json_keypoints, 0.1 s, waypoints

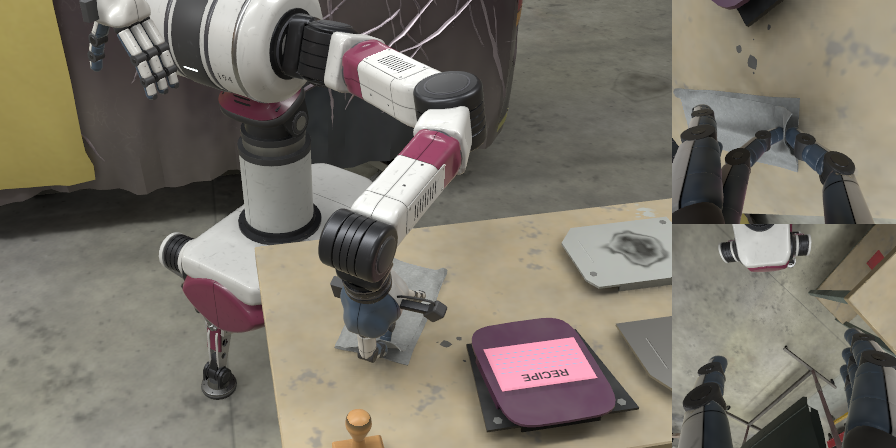R 454 78 274, 0 0 -100, 0 100 0, 126, tips 0 -75 145, 23 74 147, 0 74 147, -23 74 147. L 516 595 28, -34 -6 -94, 93 16 -34, 0, tips 0 11 146, 23 -84 143, 0 -6 148, -23 -79 145. Camera 1199 1019 800, -66 -48 -58, -58 82 -2
{"right": {"points": [453.4, 78.4, 393.5, 453.6, 5.4, 273.5, 453.5, 151.5, 273.6], "thumb": [0.0, -75.3, 145.1], "index": [23.0, 73.6, 146.7], "middle": [0.0, 73.6, 146.7], "ring": [-23.0, 73.6, 146.7]}, "left": {"points": [556.2, 601.6, 140.3, 525.0, 596.4, 24.1, 506.4, 593.3, 31.0], "thumb": [0.0, 10.6, 146.1], "index": [23.0, -84.0, 143.1], "middle": [0.0, -5.8, 148.4], "ring": [-23.0, -79.4, 144.8]}}

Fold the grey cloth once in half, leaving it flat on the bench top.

{"right": {"points": [454.4, 78.5, 393.6, 454.3, 5.5, 273.6, 454.5, 151.6, 273.6]}, "left": {"points": [555.3, 601.2, 139.8, 525.1, 595.9, 23.3, 506.6, 592.7, 30.0], "thumb": [0.0, 12.6, 144.1], "index": [23.0, -95.0, 135.2], "middle": [0.0, -4.8, 144.4], "ring": [-23.0, -90.4, 138.8]}}
